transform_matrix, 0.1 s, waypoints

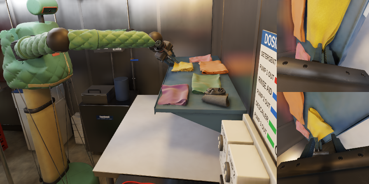R 996 -37 1339, 31 66 -69, -46 -52 -71, 50. L 1001 141 1275, 76 3 -65, -65 -3 -76, 8. Base. Camera 1226 -1417 1646, -30 89 -34, 95 29 -8
right matrix: 0.830 -0.465 0.310 0.996 -0.539 -0.524 0.659 -0.037 -0.144 -0.714 -0.686 1.339; gripper: 0.050
left matrix: 0.038 -0.654 0.756 1.001 -0.999 -0.028 0.026 0.141 0.004 -0.756 -0.655 1.275; gripper: 0.008
base: 0.000 0.000 0.000

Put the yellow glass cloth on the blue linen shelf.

right matrix: 0.826 -0.472 0.308 0.996 -0.543 -0.523 0.657 -0.036 -0.149 -0.710 -0.688 1.339; gripper: 0.051
left matrix: 0.040 -0.660 0.750 1.006 -0.999 -0.027 0.030 0.141 0.000 -0.751 -0.660 1.282; gripper: 0.031
